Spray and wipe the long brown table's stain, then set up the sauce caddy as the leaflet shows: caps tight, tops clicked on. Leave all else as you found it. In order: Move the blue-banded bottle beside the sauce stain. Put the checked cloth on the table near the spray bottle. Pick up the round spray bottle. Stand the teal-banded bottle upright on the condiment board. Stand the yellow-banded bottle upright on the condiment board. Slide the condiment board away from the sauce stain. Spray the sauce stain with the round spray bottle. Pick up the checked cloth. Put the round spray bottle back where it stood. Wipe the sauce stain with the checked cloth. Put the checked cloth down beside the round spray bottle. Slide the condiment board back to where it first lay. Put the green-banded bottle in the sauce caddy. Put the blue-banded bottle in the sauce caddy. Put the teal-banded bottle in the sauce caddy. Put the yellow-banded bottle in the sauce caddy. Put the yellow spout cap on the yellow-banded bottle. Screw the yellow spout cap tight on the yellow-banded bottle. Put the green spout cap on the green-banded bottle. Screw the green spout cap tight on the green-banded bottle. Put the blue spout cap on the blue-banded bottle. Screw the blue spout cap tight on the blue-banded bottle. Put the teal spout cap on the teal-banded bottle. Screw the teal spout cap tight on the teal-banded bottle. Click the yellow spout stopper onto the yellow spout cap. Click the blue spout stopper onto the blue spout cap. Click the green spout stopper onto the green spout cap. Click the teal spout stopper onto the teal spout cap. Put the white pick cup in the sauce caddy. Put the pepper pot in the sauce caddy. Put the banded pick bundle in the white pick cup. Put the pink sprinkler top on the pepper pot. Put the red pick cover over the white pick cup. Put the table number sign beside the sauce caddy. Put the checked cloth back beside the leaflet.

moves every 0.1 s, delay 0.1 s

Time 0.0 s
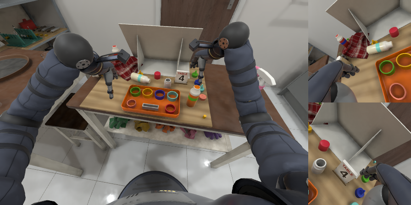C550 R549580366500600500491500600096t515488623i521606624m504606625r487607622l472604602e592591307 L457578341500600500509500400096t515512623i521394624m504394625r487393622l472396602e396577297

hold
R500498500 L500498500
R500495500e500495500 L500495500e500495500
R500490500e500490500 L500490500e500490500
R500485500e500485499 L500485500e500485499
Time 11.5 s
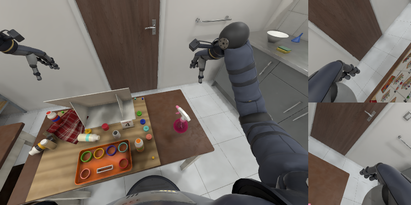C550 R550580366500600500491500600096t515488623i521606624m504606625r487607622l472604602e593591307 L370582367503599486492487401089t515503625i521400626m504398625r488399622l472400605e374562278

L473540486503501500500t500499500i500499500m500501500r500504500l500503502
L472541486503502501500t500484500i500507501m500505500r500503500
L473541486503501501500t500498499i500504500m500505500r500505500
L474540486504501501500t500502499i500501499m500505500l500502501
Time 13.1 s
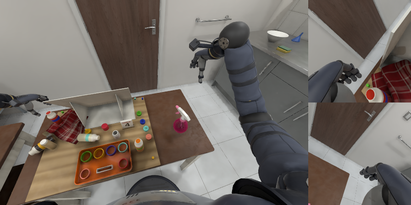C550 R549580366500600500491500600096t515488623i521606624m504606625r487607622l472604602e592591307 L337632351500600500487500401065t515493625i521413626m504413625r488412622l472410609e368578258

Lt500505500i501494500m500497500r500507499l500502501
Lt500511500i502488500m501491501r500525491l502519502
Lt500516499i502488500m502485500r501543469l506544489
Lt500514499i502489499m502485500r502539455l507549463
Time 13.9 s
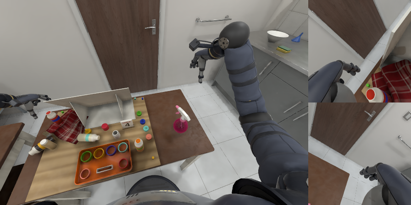C550 R550580366500600500491500600096t515488623i521606624m504606625r487607622l472604602e593591307 L337632351500600500487500401096t515512623i524395624m506394625r490460569l478462565e369577258

Lr500500499l501500498
hold
hold
Ll500500499
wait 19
L501512498t500492501i500506501m500504500
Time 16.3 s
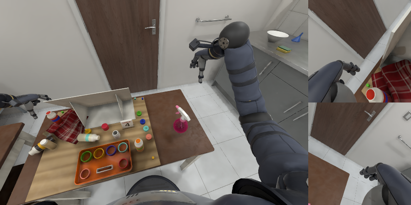C550 R550580366500600500491500600096t515488623i521606624m504606625r487607622l472604602e593591307 L337632351500600500487500401096t515512623i524394624m506394625r490460566l479461560e369578258

L502524497t500483501i500517501m500512500
L502530498t500484501i500516501m500513500
L500528499t500493500i500506500m500512500
L501528500t500496500i500504500m500505500
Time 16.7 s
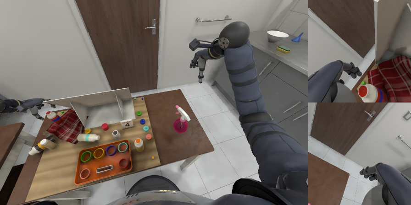C550 R550580366500600500491500600096t515488623i521606624m504606625r487607622l472604602e593591307 L338641350500600500487500401073t515496624i524410625m506406625r490460566l479461560e370581259

L500525500m500505500
L500516500t500493500i500504500m500501500r500500499l500500499
L500506500t500499500i500501500m500503500r500500499l501500500
Lr501500500
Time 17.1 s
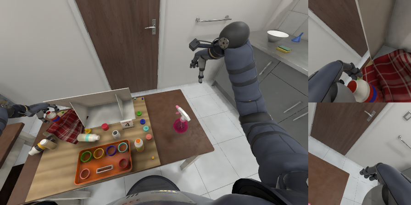C550 R550580366500600500491500600096t515488623i521606624m504606625r487607622l472604602e593591307 L338650350500600500487500401065t515492624i524413625m506411625r490460566l479461559e373585262

Lt500496500i500505500m500504500r500500501
Lt500494500i500506500m500505500
Li500506500m500505500
Lt500495500i500505500m500505500
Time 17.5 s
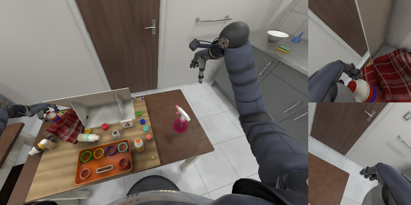C550 R550580366500600500491500600096t515488623i521606624m504606625r487607622l472604602e592591307 L338650350500600500487500401056t515488624i524418625m506416625r490460566l479461560e373585262

Lt500496500i500505500m500505500
Lt500496500i500505500m500505500
L500499500t500497500i500505500m500505500
Lt500496500i500504500m500505500
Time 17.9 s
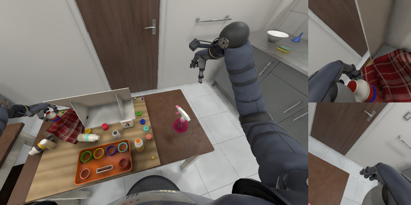C550 R550580366500600500491500600096t515488623i521606624m504606625r487607622l472604602e593591307 L338650350500600500487500401045t515483624i524424625m506422625r490460566l479461560e373585262

Li500504500m500505500
Lt500496500i500501500m500505500
Lt500501500i500499500m500505500
Lt500496500i500502500m500501500r500500499l500500499
Lt500487498i499506499m500504498r500500497l500500498
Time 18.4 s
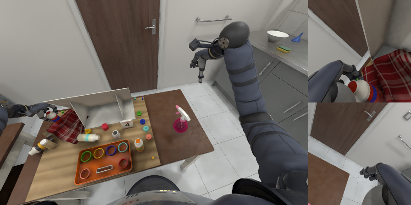C550 R550580366500600500491500600096t515488623i521606624m504606625r487607622l472604602e593591307 L337650350500600500487500401040t515482624i524426625m506427626r490460566l479461560e373585262

Lt501479496i499510498m500507497l500500497
Lt501485497i499507499m500506498r500500497
Lt501485497i499508499m500508498r500500497l501500497
Lt501485497i499509499r500500497
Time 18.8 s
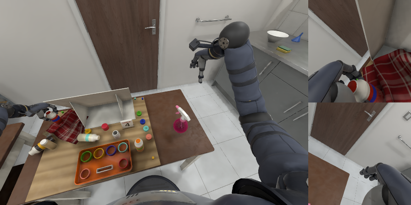C550 R550580366500600500491500600096t515488623i521606624m504606625r487607622l472604602e593591307 L338650350500600500487500401037t515480624i524427625m506427625r490460563l479461557e373585262

L500499500t501484497i499509498m500509498r500500497l501499498
L500493500i499509498r500500497l500500498
L500486500t501483496l500500498
L500482499t501482496r500499498l500500498e493489493
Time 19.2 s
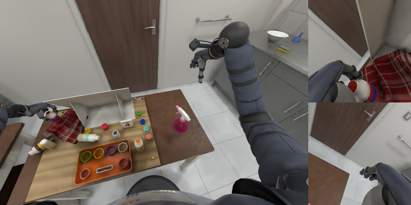C550 R550580366500600500491500600096t515488623i521606624m504606625r487607622l472604602e593591307 L338649350500600500487500401037t515480624i524428625m506428625r490460560l479461554e373585262

L501480499i499509498m500509497r500499498l500499498
L500480500t502480495i499510498m500510497
L501483501t502478495i499511498r499499499l500499499
L500489500l500499499
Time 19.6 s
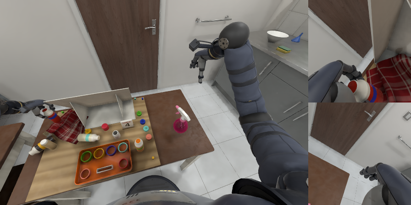C550 R550580366500600500491500600096t515488623i521606624m504606625r487607622l472604602e593591307 L338642350500600500487500401037t515480624i524428625m506428625r490459557l479460552e370581259

Lr500499499
Lr500498499l500499499
hold
L500496500
L500480500
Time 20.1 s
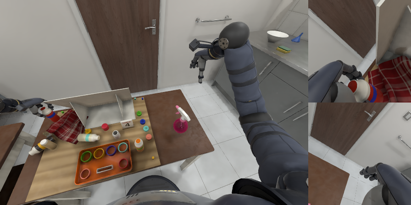C550 R550581366500600500491500600096t515488623i521606624m504606625r487607622l472604602e593591306 L338639350500600500487500401037t515480624i524428626m506428625r490457556l478458551e370580258

L501463500
L502454497
L505456491
L511469477500501500500
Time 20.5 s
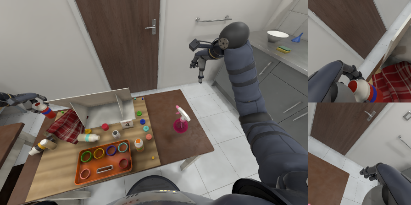C550 R550581366500600500491500600096t515488623i521606624m504606625r487607622l472604602e593591306 L338626350500600500487500401036t515480624i524428626m506428625r490457556l478458550e367575256

L519485464500502500500
L524498456500503499500
L526504453500504499500
L527508453499504499500e497437464
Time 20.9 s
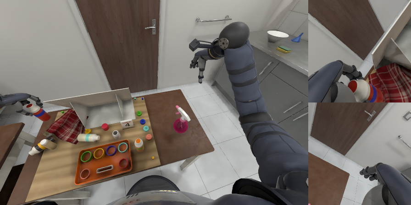C550 R550581366500600500491500600096t515488623i521606624m504606625r487607622l472604602e593591306 L345619337499600500484500401036t515480624i524428626m506428625r490457556l478458550e362563238

L527509453499503499500
L526509453500503499500
L525509452500503499500
L524508452500503499500
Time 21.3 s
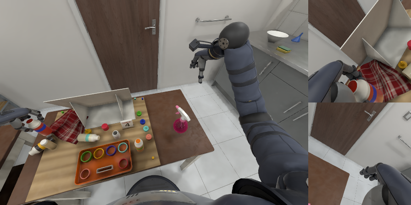C550 R549581366500600500491500600096t515488623i521606624m504606625r487607622l472604602e592591306 L356622317500600500479500402036t515480624i524428626m506428625r490457556l478458550e362538225

L524508452499503499500
L525509453499503499500
L525511455499503499500
L520517463
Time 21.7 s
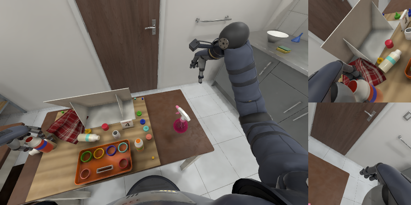C550 R550581366500600500491500600096t515488623i521606624m504606625r487607622l472604602e593591307 L367626297501600500475500403036t515480624i524428626m506428625r490457556l478458550e367527214

L515524473500502499500
L508528485
L504528494
L501526498
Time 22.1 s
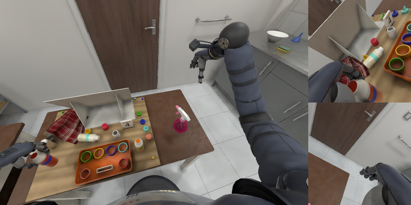C550 R549581366500600500491500600096t515488623i521606624m504606625r487607622l472604602e592591307 L374636285502600500472501404036t515480624i524428626m506428625r490457556l478458550e368531208

L500524499
L500521499
L500518500
L500515500
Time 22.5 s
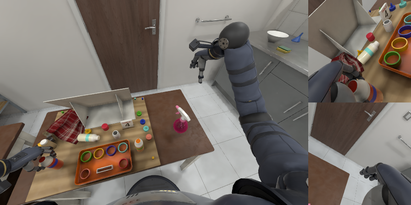C550 R550581366500600500491500600096t515488623i521606624m504606625r487607622l472604602e593591306 L374646284502600500472500404036t515480624i524428626m506428625r490457556l478458550e365539210

L500512500
L500506500
hold
L500502499499500500500
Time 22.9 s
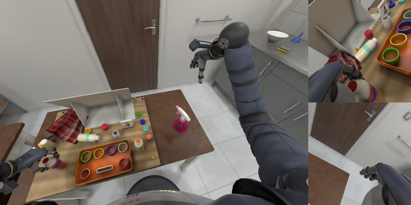C550 R549581366500600500491500600096t515488623i521606624m504606625r487607622l472604602e592591307 L374651284502600500472500404036t515480624i524428626m506428625r490457556l478458550e364543211

hold
hold
L500500500
hold
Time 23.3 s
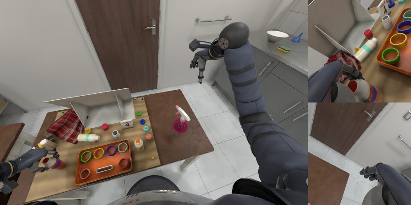C550 R549581366500600500491500600096t515488623i521606624m504606625r487607622l472604602e592591306 L374651284502600499472500404036t515480624i524428626m506428625r490457556l478458550e364542211

hold
hold
L500499500
Lt503479495i498511497
L500500500
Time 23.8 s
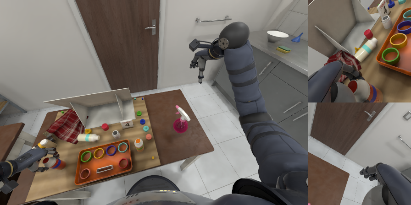C550 R550581366500600500491500600096t515488623i521606624m504606625r487607622l472604602e593591307 L374651284502600499472500404036t515480624i524428626m506428625r490457556l478458550e364542211

hold
hold
L500501500t500490498i499505499m500505499
L500502499t499500500i500499500m500499500
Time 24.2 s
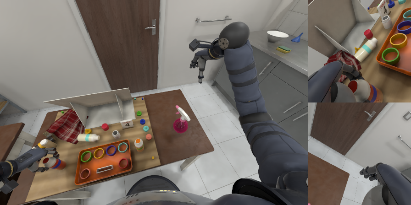C550 R550581366500600500491500600096t515488623i521606624m504606625r487607622l472604602e593591307 L374651284502600499472500404036t516480624i524428625m506428625r490457556l478458550e364542212

L500503499t500502500i500498500m500498500
Lt500502500i500497500m500497500
Lt500504500i500497500m500497500
Lt500508500i500492500m500491500r500501502l500501502
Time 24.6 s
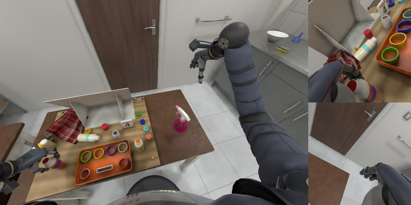C550 R549581366500600500491500600096t515488623i521606624m504606625r487607622l472604602e592591307 L374652284502600499472500404041t516482624i524425625m506426625r490457556l478458550e364543212

Lt499508500i500491500m500491500r500501504l501502505
Lr500503505l500501504
Lr500501506l501502503
Lr500500504l501501504
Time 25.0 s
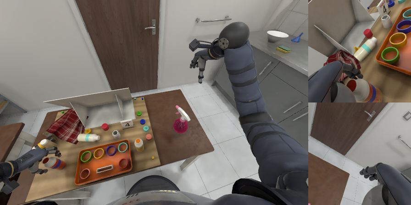C550 R550581366500600500491500600096t515488623i521606624m504606625r487607622l472604602e593591307 L374652284502600499472500404058t516490624i524416625m506417625r490459560l478460554e364543212

Lr500500504l501501504
Ll500499503
L500489500l500500501
L500472500m500499500r500500501l500500501
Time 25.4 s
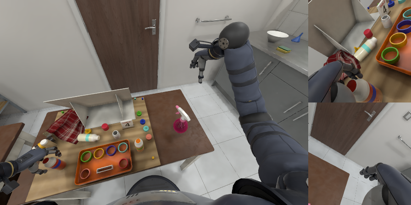C550 R550581366500600500491500600096t515488623i521606624m504606625r487607622l472604602e593591307 L374652284502600499472500404060t515491624i524416625m506416625r490460565l479461559e364543212

L498462504
L495461511i500499500e506479494
L490471523500501500500t500501500m500499500e501491503
L483486536
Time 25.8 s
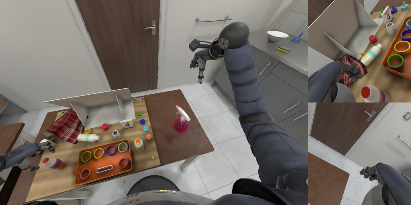C550 R549581366500600500491500600096t515488623i521606624m504606625r487607622l472604602e592591307 L373638286501600499472500404060t515491624i524416625m506415625r490460566l479461560e366534209

L479497545500501500500t500502500i500498500m500498500
L477500548t500501500i500499500m500499500
L478500546501501501500t500503500i500497500m500498500
L480499545t500501500i500499500m500499500
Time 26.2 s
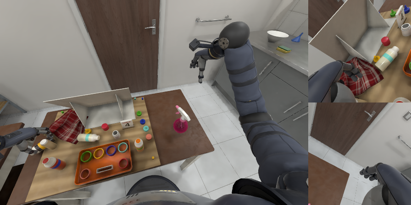C550 R550580366500600500491500600096t515488623i521606624m504606625r487607622l472604602e593591306 L365634303501600499471499404063t515492624i524414625m506414625r490460566l479461560e363539218

L480499545501499501500t500503500i500497500m500497500
L480502545500497501500t500501500i500499500m500499500
L485507538500492501500t500503500i500497500m500497500
L492511527500486501500t500501500i500499500m500499500
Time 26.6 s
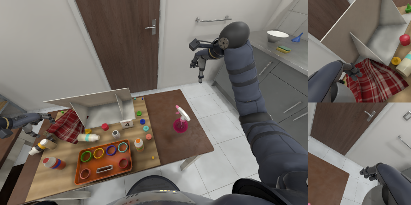C550 R549580366500600500491500600096t515488623i521606624m504606625r487607622l472604602e592591307 L356634323501600499472500404068t515495624i524411625m506412625r490460566l479461560e360553231

L498512517501483501500t500503500i500498500m500497500
L501513511501482501500t500501500m500499500
L502513509500482501500t500503500i500498500m500497500
L502514509500483501500t500501500m500499500
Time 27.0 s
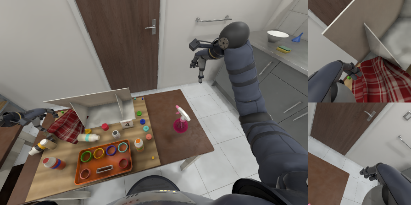C550 R550580366500600500491500600096t515488623i521606624m504606625r487607622l472604602e592591307 L354639332500600499495499400072t515497624i524409625m506409625r490460566l479461560e361559236

L502514508501483501500t500503500i500498500m500498500
L503514507501482500500t500501500
L503513507500482500500t500502500i500498500m500498500
L502513508500482500500
